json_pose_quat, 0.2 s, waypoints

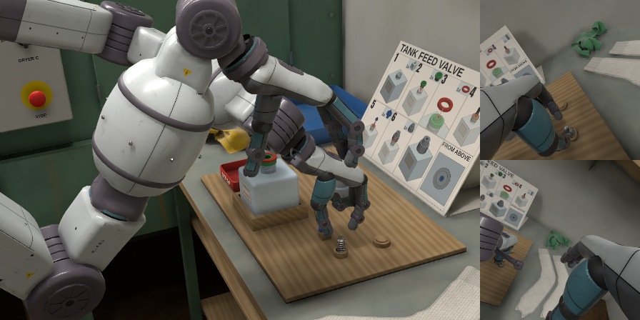R 601 -33 324, 1 0 -100, 100 0 1, 119, tips 21 -13 152, 30 130 154, 6 130 155. L 724 158 81, -1 -1 -100, -99 -17 1, 16, tips 21 -32 153, 23 -83 155, 9 -55 93. Base. Camera 388 -864 732, 13 89 -43, 98 -18 -7
{"right": {"position": [0.601, -0.033, 0.324], "rotation": [0.003, 0.707, 0.707, 0.001], "gripper": 0.119, "thumb": [0.021, -0.013, 0.152], "index": [0.030, 0.130, 0.154], "middle": [0.006, 0.130, 0.155]}, "left": {"position": [0.724, 0.158, 0.081], "rotation": [0.004, 0.764, -0.646, 0.000], "gripper": 0.016, "thumb": [0.021, -0.032, 0.153], "index": [0.023, -0.083, 0.155], "middle": [0.009, -0.055, 0.093]}, "base": [0.000, 0.000, 0.000]}

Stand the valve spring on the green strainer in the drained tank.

{"right": {"rotation": [0.004, 0.707, 0.707, 0.002]}, "left": {"position": [0.724, 0.158, 0.069], "rotation": [0.004, 0.764, -0.645, 0.001], "thumb": [0.021, -0.032, 0.154], "index": [0.023, -0.084, 0.155]}}
